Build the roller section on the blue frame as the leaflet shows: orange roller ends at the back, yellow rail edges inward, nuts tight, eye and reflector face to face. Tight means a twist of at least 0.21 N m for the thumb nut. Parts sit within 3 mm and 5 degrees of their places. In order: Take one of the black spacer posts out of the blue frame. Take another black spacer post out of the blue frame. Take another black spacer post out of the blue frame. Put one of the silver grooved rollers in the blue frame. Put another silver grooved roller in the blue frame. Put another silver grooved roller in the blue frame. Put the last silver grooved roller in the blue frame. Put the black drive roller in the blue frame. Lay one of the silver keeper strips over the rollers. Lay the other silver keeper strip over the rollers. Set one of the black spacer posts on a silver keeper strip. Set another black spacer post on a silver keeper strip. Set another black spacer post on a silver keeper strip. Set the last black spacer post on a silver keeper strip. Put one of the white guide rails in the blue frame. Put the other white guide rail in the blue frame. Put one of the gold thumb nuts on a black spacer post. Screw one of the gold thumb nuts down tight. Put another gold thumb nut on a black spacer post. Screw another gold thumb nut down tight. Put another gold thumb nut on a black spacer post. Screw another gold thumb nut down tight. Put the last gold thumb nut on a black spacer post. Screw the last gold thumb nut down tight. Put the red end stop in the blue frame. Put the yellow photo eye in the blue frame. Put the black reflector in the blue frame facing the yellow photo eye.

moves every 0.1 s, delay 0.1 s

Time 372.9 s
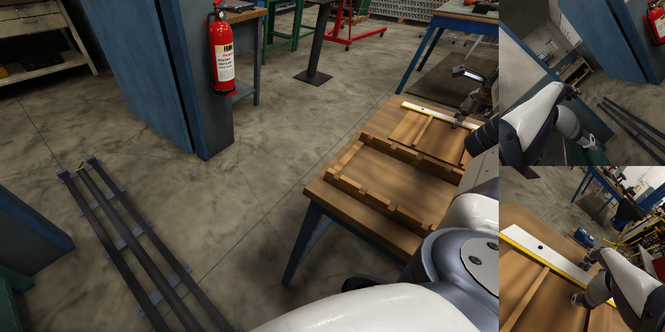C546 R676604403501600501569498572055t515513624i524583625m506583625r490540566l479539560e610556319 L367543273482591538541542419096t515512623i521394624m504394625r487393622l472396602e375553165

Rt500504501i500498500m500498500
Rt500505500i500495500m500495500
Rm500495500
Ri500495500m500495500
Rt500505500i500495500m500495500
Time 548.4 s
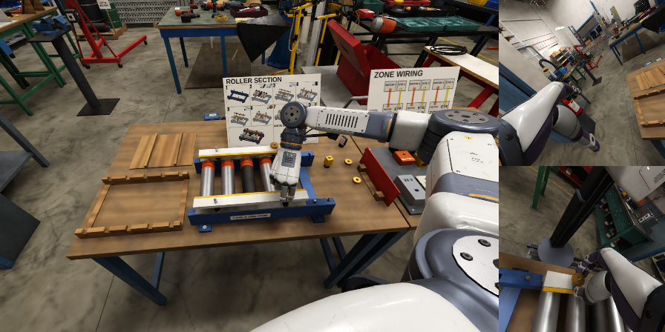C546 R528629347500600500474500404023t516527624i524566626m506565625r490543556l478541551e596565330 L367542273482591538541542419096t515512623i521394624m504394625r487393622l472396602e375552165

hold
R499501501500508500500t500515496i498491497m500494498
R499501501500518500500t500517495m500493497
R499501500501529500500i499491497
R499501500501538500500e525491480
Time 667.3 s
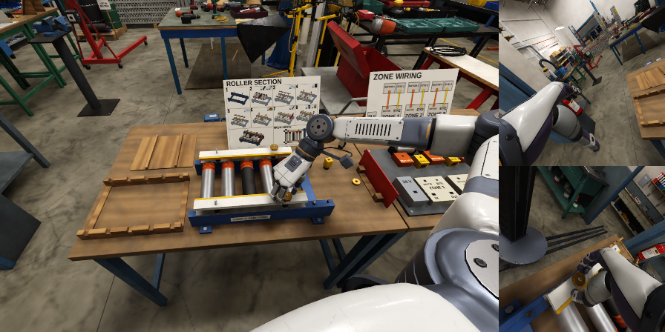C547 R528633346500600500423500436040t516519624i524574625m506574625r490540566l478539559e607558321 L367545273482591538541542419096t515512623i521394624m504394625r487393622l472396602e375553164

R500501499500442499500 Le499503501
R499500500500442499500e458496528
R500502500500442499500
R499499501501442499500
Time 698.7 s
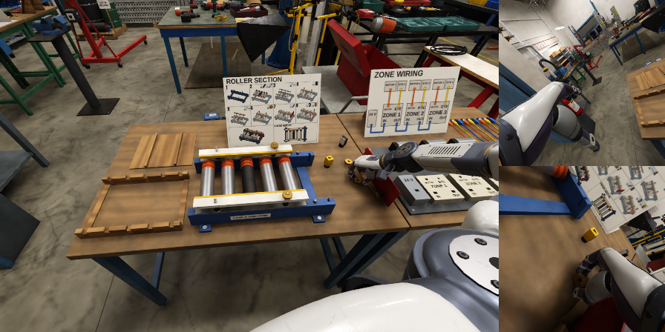C546 R605659384506600501443503582026t515525624i524566625m506566625r490541566l479539560e621557304 L367542273482591538541542419096t515512623i521394624m504394625r487393622l472396602e375553165

Rt501509498r500500497
Rt501506498l501500497
Rt501506499i499497499r500500497
Rr500500497l501500497
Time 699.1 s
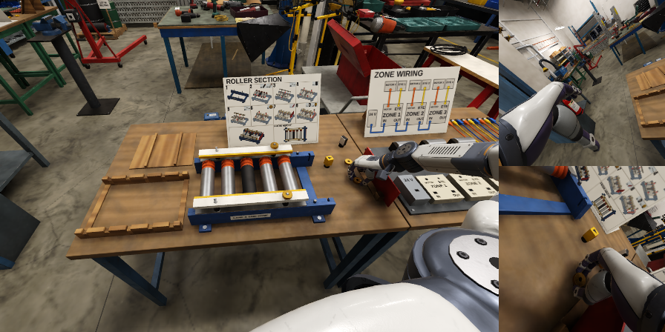C546 R605660384506600501443503582024t515527624i524566625m506566625r490541563l479539558e621557304 L367542273482591538541542419096t515512623i521394624m504394625r487393622l472396602e375553165

Rt500507499i499496500m500496499
Rt500508498i499496499r500500497l500500498
R500499500l500500498
R500495500
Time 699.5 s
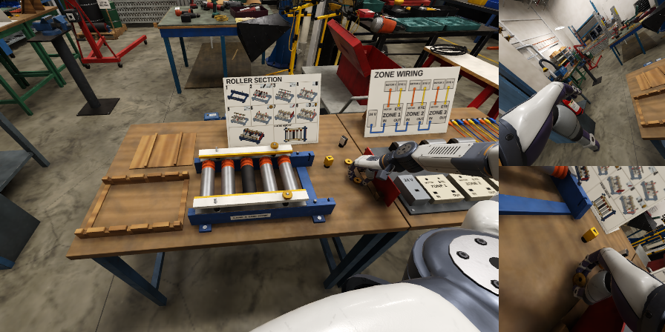C546 R605659384506600501443503582024t515526624i524566625m506566625r490540560l479539555e621557304 L367542273482591538541542419096t515512623i521394624m504394625r487393622l472396602e375553165

R499489500t501509498m500495498r500501498l500501498
R497481500i500495499r500501498
R492474499500498500500
R487468498499497500500t501510498r499501498l500501499
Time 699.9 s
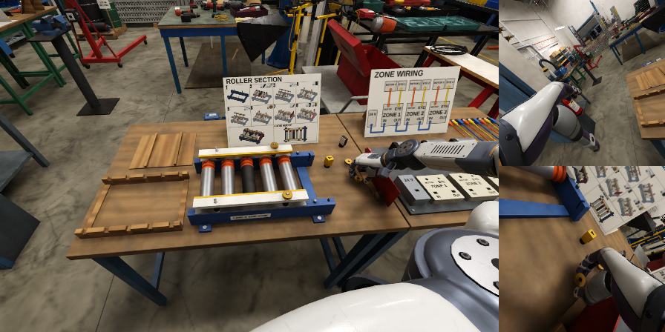C547 R604656384506600501443503582024t515527624i523566625m507565625r490541558l479540552e622556302 L367542273482591538541542419096t515512623i521394624m504394625r487393622l472396602e374553165

R483462498499495500500t501511498i499495499m499494498
R480456499499493500500r500501499
R477456497500489500500r500501499l500501499
R473461493500485500500
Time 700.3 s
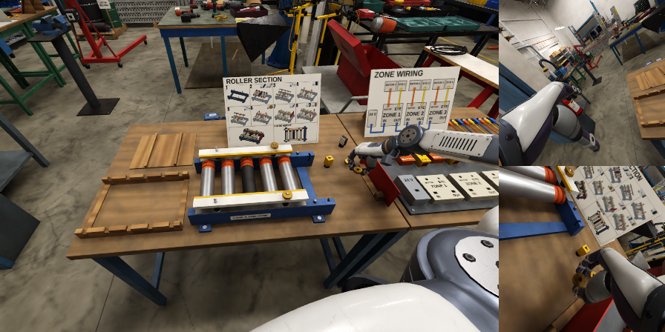C546 R599644384507600501439503579023t515527624i524566625m506565625r490542556l479541552e625553296 L367542273482591538541542419096t515512623i521394624m504394625r487393622l472396602e375553165

R472469490499483501500
R472476489499481501500
R472480489499481502500
R471482488499480502500
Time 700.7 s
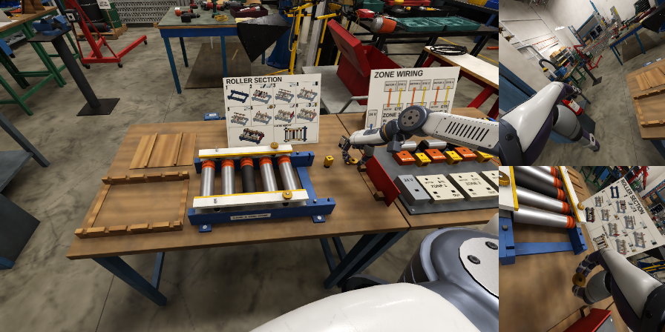C546 R588628380506600502422504563023t516527624i524566625m506565625r490543556l478542551e626552293 L367542273482591538541542419096t515512623i521394624m504394625r487393622l472396602e375553165

R470483488499481502500
R470485487500481501500
R470488488500481501500
R469491489500480500500
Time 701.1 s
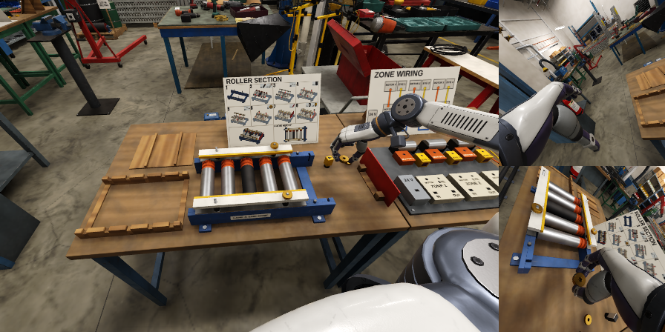C546 R576621375504600503408502540023t516527624i524566625m506565625r490543556l478542551e626552294 L367542273482591538541542419096t515512623i521394624m504394625r487393622l472396602e375553165

R468494490499480500500
R468497490499481500500t499510497i499494498m500495498
R467499489499481501500
R466500488500481501500
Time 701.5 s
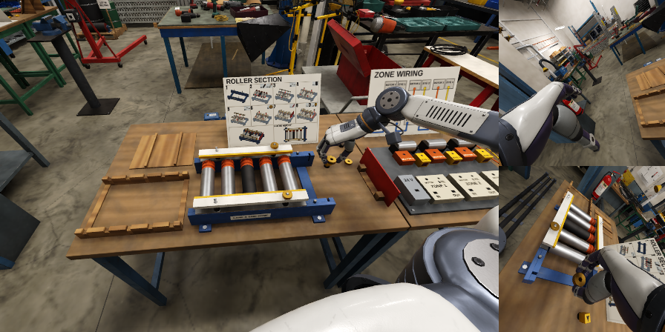C546 R565619372503600503401502517023t516527624i524566625m506565625r490543556l478542551e623553299 L367542273482591538541542419096t515512623i521394624m504394625r487393622l472396602e375553165

R466499487500481500500
R466499488500481500500
R467500489500481500500
R468501489500481500500e485501522
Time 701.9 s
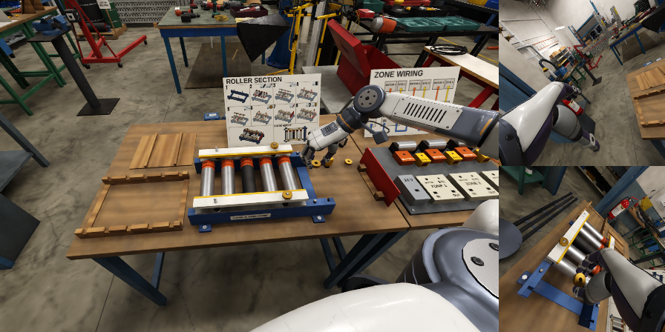C546 R550618366502600504401502487023t514527624i524565625m506565625r490543556l478542551e619555307 L367542273482591538541542419096t515512623i521394624m504394625r487393622l472396602e375553165

R467501489500481500500t502511497
R466500488500481500500
R466501487499481500500
R464499487499480500500e478501524
